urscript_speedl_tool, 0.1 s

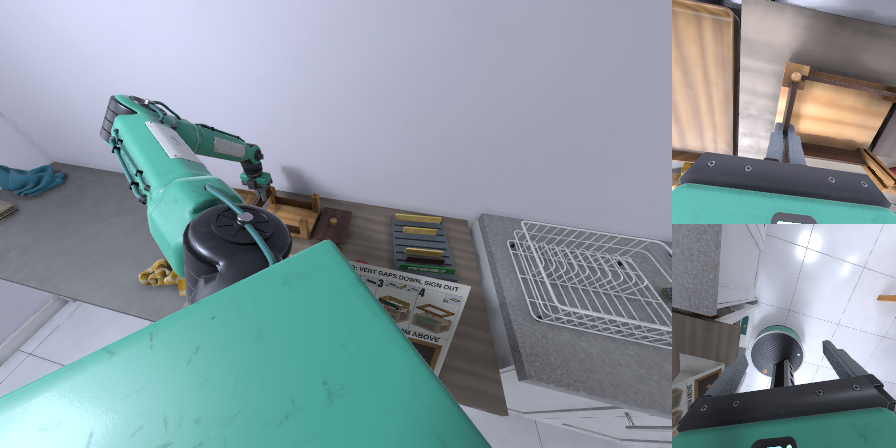R 495 458 -160, 0 100 0, 21 0 -98, 110. L -315 637 723, 0 100 0, 97 0 -25, 5. Base. Head 58 48. Camera 751, 0 75 67, 100 0 0

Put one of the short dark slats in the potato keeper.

speedl(in_tool([0.000, 0.000, 0.000, 0.00, 0.00, 0.00]), a=5) # right
rq_move(0) # right
speedl(in_tool([0.001, -0.007, 0.071, 0.00, 0.00, 0.00]), a=5) # left
rq_move(255) # left
set_base([0.000, 0.000, 0.00])
set_head([0.00, 0.00])
